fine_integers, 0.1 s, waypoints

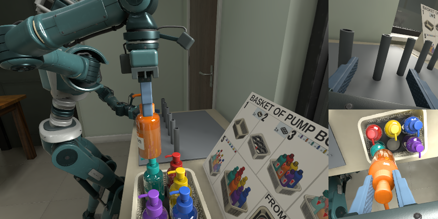R 68 -670 1110, 0 1 -100, -46 -89 -1, 31. L 339 -228 895, 51 -86 0, -86 -51 0, 80. Base. Camera -114 -1010 1241, 52 78 -34, 82 -57 -4
6797,-67011,111011,-30408,7464,-14,3080,33885,-22792,89543,15966,-9077,15949,8010,0,0,0

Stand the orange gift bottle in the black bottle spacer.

5785,-69268,110696,-30496,7309,-7,0,33931,-22725,89528,15921,-9053,15955,8010,3,0,0
